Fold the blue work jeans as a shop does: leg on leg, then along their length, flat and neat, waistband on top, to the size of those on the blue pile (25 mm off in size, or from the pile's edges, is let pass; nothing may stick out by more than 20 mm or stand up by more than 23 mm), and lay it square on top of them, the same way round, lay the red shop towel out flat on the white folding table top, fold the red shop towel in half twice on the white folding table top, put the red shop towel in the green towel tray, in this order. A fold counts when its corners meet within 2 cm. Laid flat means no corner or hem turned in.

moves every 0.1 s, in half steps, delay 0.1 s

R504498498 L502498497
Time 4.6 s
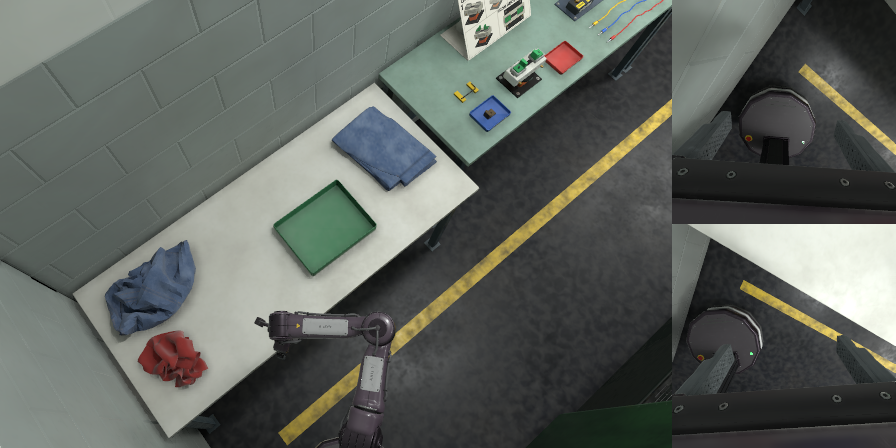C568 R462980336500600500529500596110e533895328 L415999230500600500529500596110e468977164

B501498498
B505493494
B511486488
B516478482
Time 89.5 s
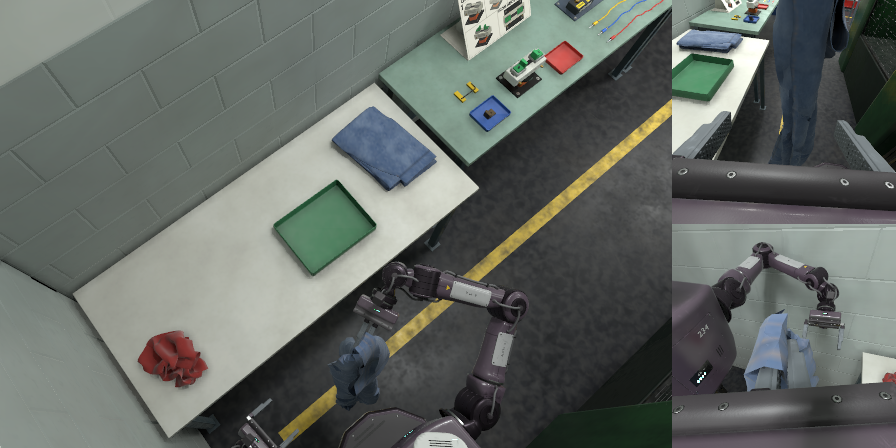C568 R515872313456537419412500548006e621881344 L464944274566540564570500428110e456900158

R487496520 L519496503
R487496520 L520496506503500499500
R488496518 L519496508
R487496520 L517498507
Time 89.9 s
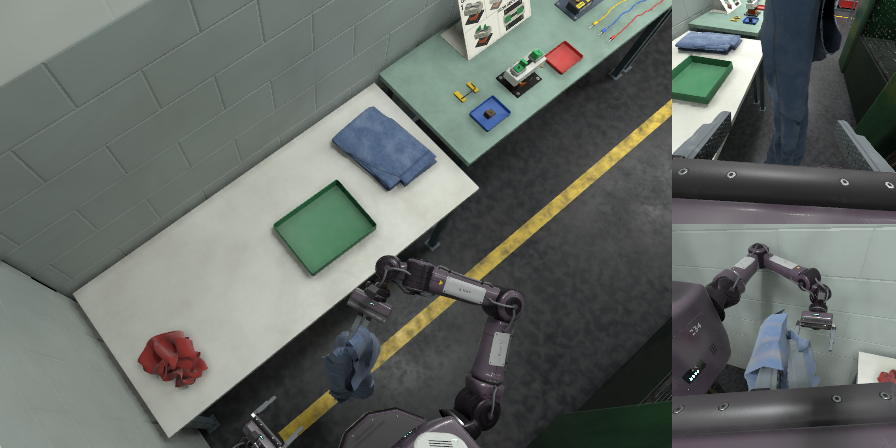C568 R512872317456537419412500548006e618879344 L467944276566539564570500428110e456901158

R487496520 L518496505
R487496520 L518496505
R488494518 L520496506501500498500
R488494518 L519498508
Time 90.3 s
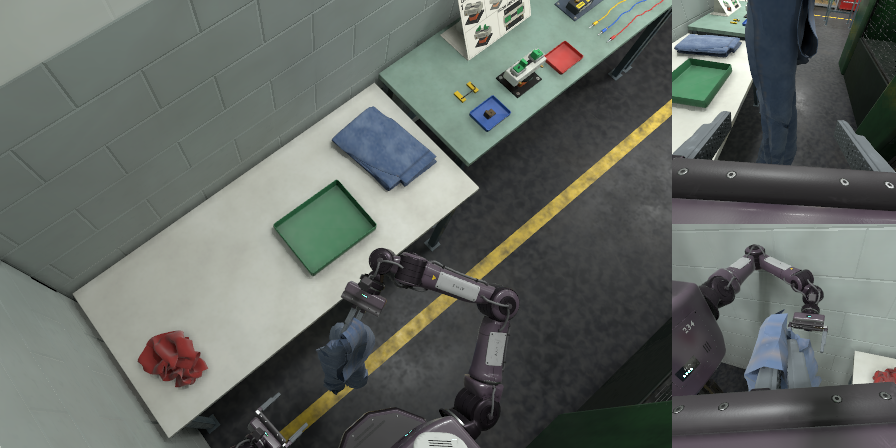C568 R508872322456537419412500548006e614877344 L470944278566539564570500428110e455902158

R488496518 L516498508
R487496520 L516496508
R488496518 L517494507
R495496511
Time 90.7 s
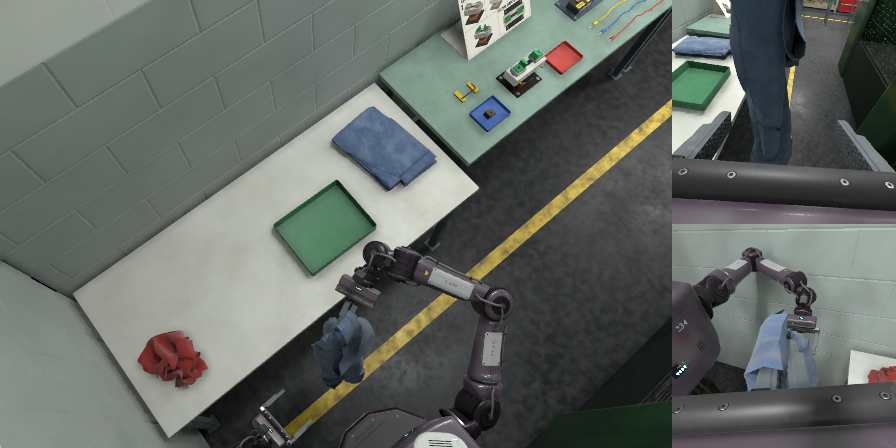C568 R503872327456537419412500548006e608874343 L474943281567538564570500428110e454906160

L507498497
hold
hold
hold
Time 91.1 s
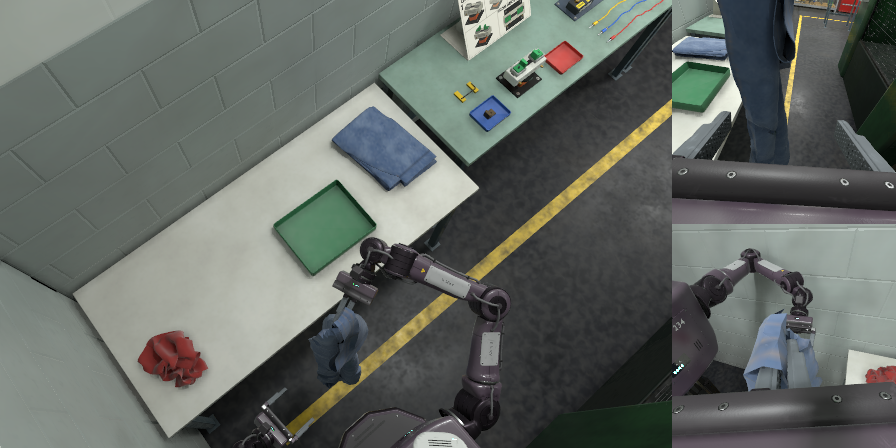C568 R503872328455537419412500548006e608874343 L475943281567538564570500428110e454906160

hold
R503498499
L502498497
hold
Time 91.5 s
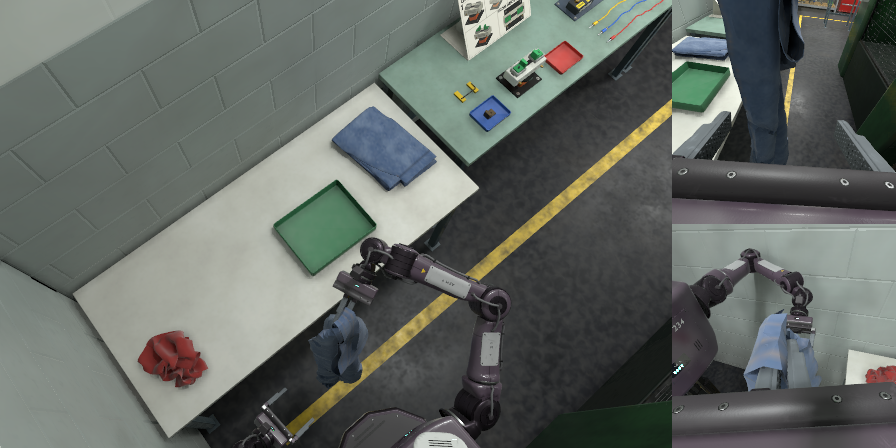C568 R503872329455537419412500548006e608874343 L474943281567538564570500428110e454906160

hold
hold
hold
hold
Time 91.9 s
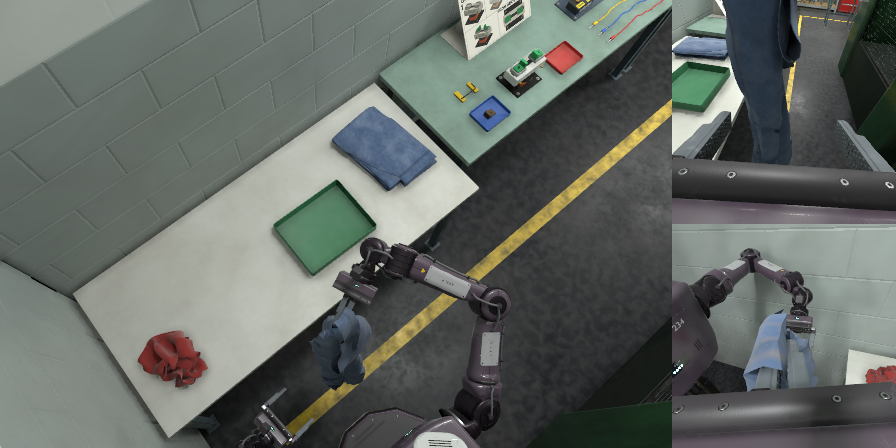C568 R503872329455537419412500548006e608874343 L474943281567538564570500428110e454906160

hold
hold
hold
hold
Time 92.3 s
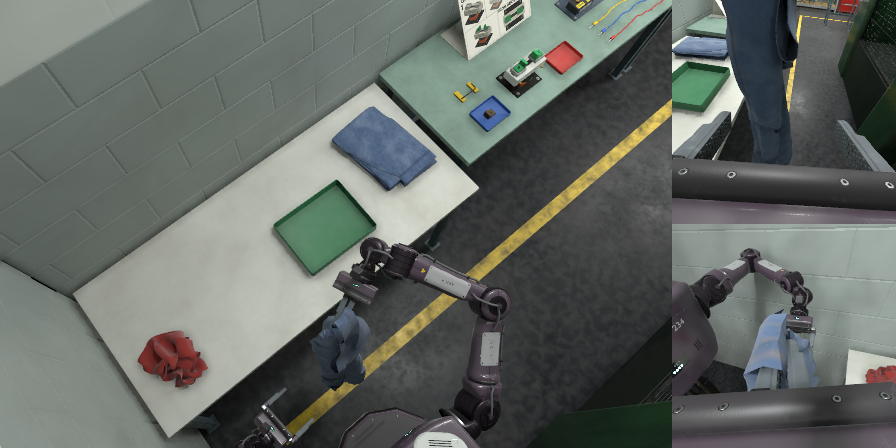C568 R503872329455537419412500548006e608874343 L474943281567538564570500428110e454906160

hold
hold
hold
hold
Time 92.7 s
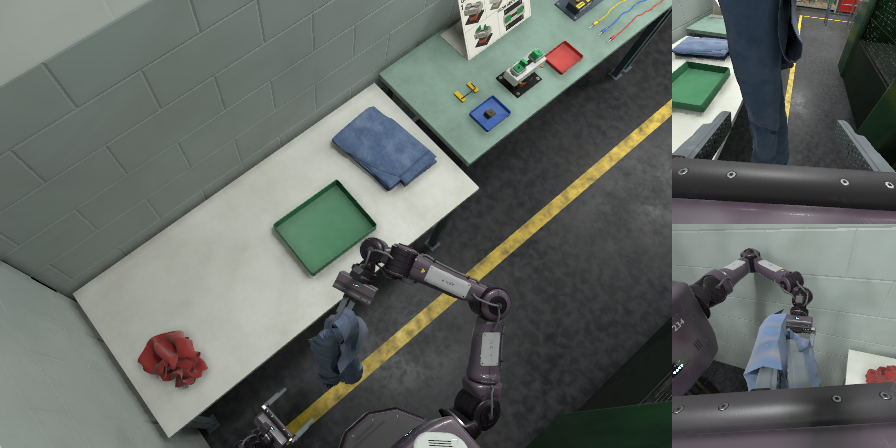C568 R503872329455537419412500548006e608874343 L474943281567538564570500428110e454906160

hold
hold
hold
hold
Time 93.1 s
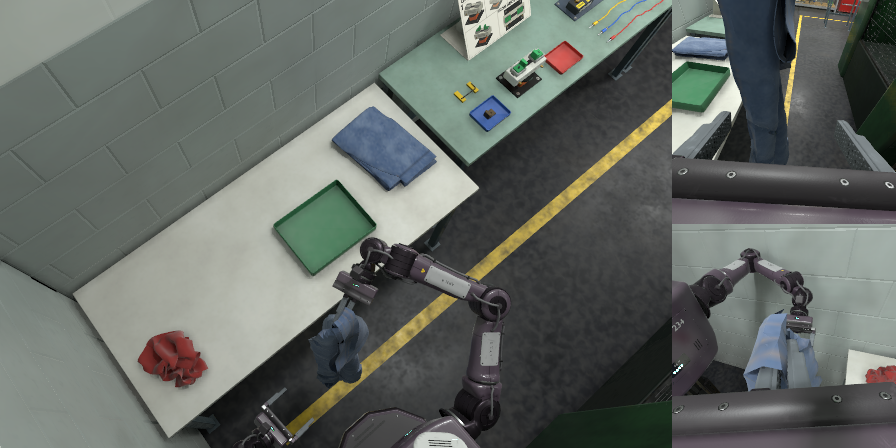C568 R503872329455537419412500548006e608874343 L474943281567538564570500428110e454906160

hold
hold
hold
hold
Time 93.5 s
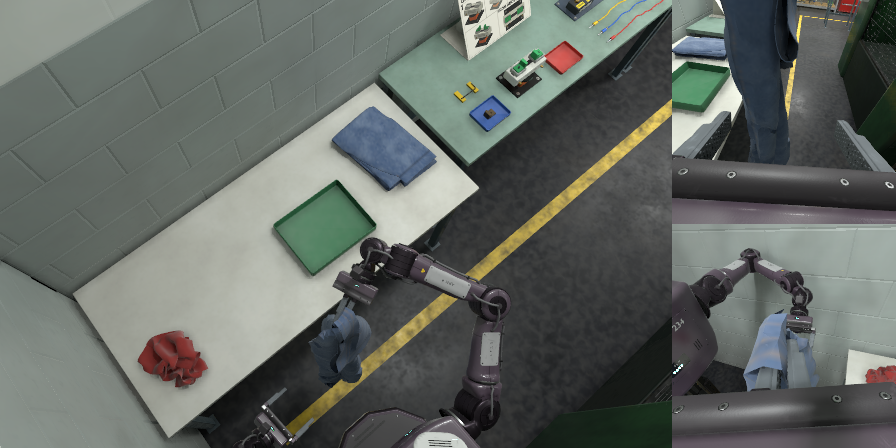C568 R503872329455537419412500548006e608874343 L474943281567538564570500428110e454906160

hold
hold
hold
hold
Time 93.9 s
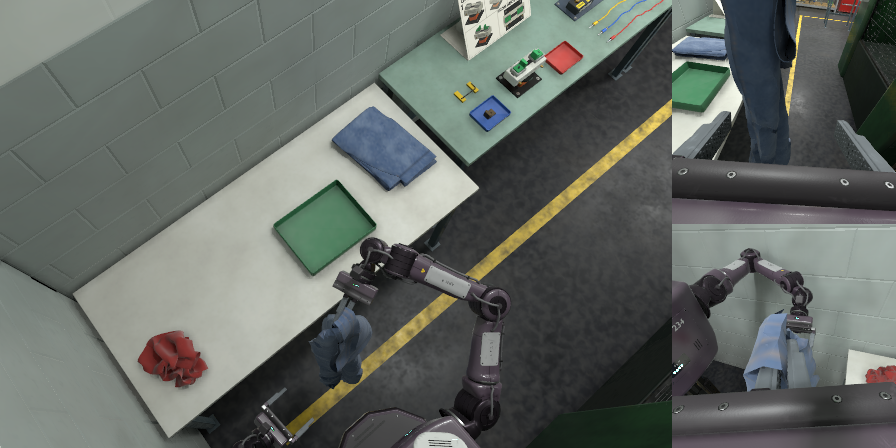C568 R503872329455537419412500548006e608874343 L474943281567538564570500428110e454906160

hold
hold
hold
hold
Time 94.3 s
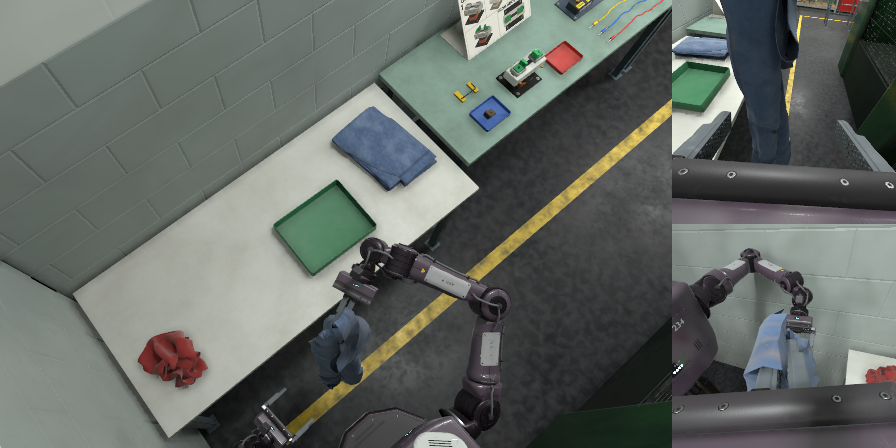C568 R503872329455537419412500548006e608874343 L474943281567538564570500428110e454906160

hold
hold
hold
hold
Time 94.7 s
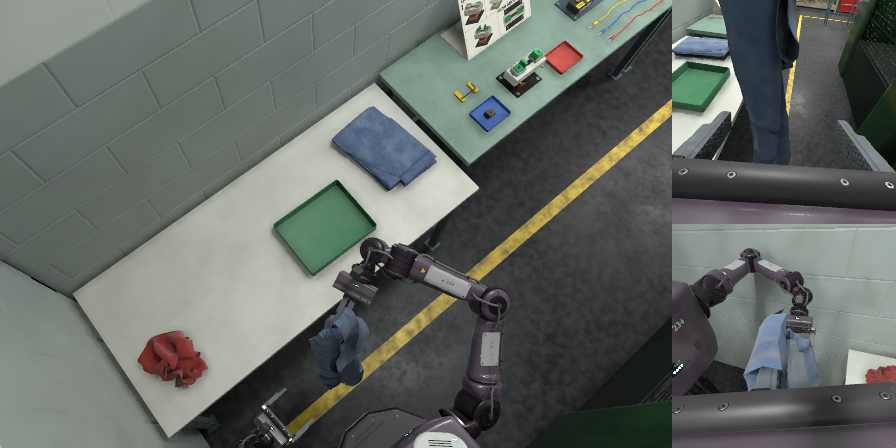C568 R503872329455537419412500548006e608874343 L474943281567538564570500428110e454906160

hold
hold
hold
hold
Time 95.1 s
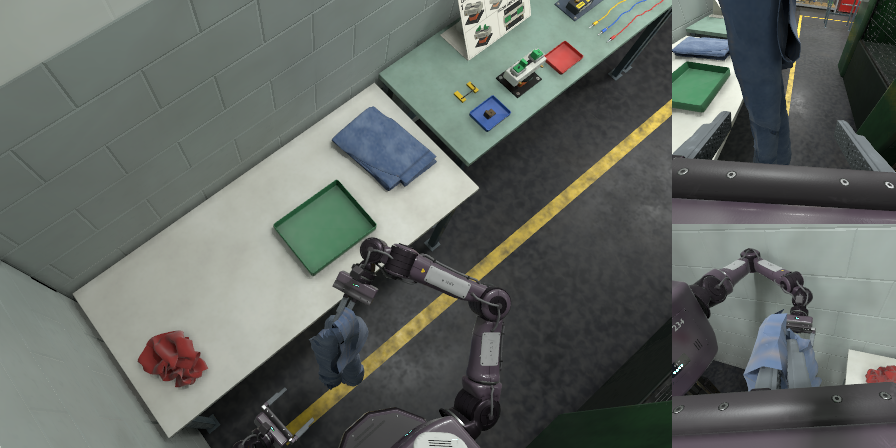C568 R503872329455537419412500548006e608874343 L474943281567538564570500428110e454906160

hold
hold
hold
hold
